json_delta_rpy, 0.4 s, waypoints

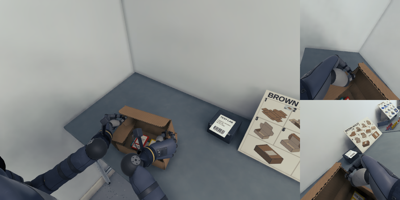R 525 -80 1018, 83 32 -46, 37 -93 1, 0, tips 19 42 124, 17 54 126, 7 45 62, -10 43 56, -22 42 50. L 522 135 1018, 84 -29 -46, -34 -94 -2, 0, tips 20 -42 123, 16 -54 125, 6 -45 62, -10 -43 56, -22 -42 51. Base. Camera 114 -277 1655, 61 39 -69, 47 -88 -9

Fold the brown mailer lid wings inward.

{"right": {"position": {"x": -23.9, "y": -2.2, "z": -42.3}, "rotation": {"roll": 0.9, "pitch": -1.0, "yaw": 1.7}, "thumb": {"thumb_x": 2.1, "thumb_y": 34.1, "thumb_z": -19.6}, "index": {"index_x": 8.3, "index_y": -37.3, "index_z": -23.3}, "middle": {"middle_x": 0.0, "middle_y": 0.0, "middle_z": -0.1}, "ring": {"ring_x": -0.1, "ring_y": 0.3, "ring_z": -0.1}, "little": {"little_x": 0.4, "little_y": 0.0, "little_z": -0.1}}, "left": {"position": {"x": -24.0, "y": 1.7, "z": -43.4}, "rotation": {"roll": -1.3, "pitch": -0.7, "yaw": -1.3}, "thumb": {"thumb_x": 1.0, "thumb_y": -33.0, "thumb_z": -19.0}, "index": {"index_x": 8.0, "index_y": 36.0, "index_z": -22.0}, "middle": {"middle_x": 0.0, "middle_y": 0.1, "middle_z": -0.2}, "ring": {"ring_x": -0.1, "ring_y": -0.2, "ring_z": 0.0}, "little": {"little_x": 0.3, "little_y": 0.0, "little_z": -0.1}}, "base": {"forward": 0.2, "left": 0.0, "turn_left": 0.0}}
